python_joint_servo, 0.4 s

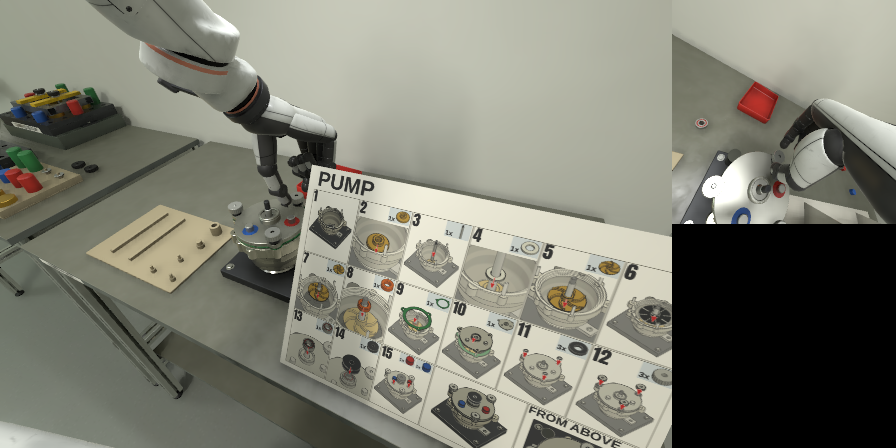R joints 0 7 126 -57 25 65, 596 -39 1012, 0 0 -100, 88 -47 -1, 17, tips 22 40 176, 21 94 178, 9 62 105, -14 57 93, -30 56 84. Torso joints 586. Camera 136 -216 1321, 76 17 -63, 18 -98 -5
arm.servo_j([-0.008, 0.115, 2.198, -0.989, 0.437, 1.143])
arm.gripper.move(0.017)
arm.move_thumb(0.022, 0.040, 0.176)
arm.move_index(0.021, 0.094, 0.178)
arm.move_middle(0.009, 0.062, 0.105)
arm.move_ring(-0.014, 0.057, 0.093)
arm.move_little(-0.030, 0.056, 0.084)
torso.move(0.586)

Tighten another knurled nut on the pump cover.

arm.servo_j([-0.007, 0.132, 2.207, -1.039, 0.418, 1.205])
arm.move_middle(0.008, 0.062, 0.105)
arm.move_ring(-0.014, 0.057, 0.094)
